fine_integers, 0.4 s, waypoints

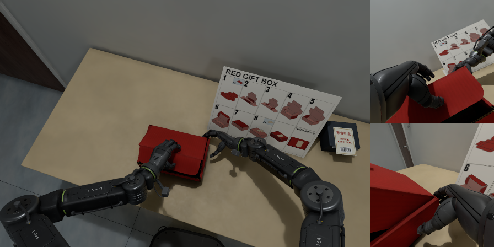R 545 17 61, -37 64 -67, 86 50 0, 72, tips 13 -3 105, 17 82 105, 3 82 105, -11 82 103, -23 82 89. L 448 127 175, 35 -38 -85, -92 3 -39, 51, tips 13 -7 104, 18 -71 106, 3 -71 105, -11 -71 102, -23 -72 92. Base. Camera 220 43 1027, 38 8 -92, 21 -98 0
54542,1712,6084,-11782,-20465,-5265,7189,1299,-254,10475,1741,8203,10492,301,8186,10548,-1059,8218,10252,-2289,8191,8887,44800,12702,17481,-20140,22462,-8495,5052,1256,-749,10426,1804,-7061,10567,330,-7062,10506,-1096,-7059,10173,-2301,-7241,9210,0,0,0

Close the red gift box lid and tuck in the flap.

54538,1748,6008,-11782,-20465,-5262,7121,1281,-249,10477,1840,8103,10590,284,8167,10524,-1064,8228,10251,-2292,8198,8884,44520,12715,15921,-19661,22084,-9025,4778,1146,-972,10426,1805,-7050,10568,329,-7059,10509,-1095,-7074,10174,-2299,-7248,9208,1,5,2
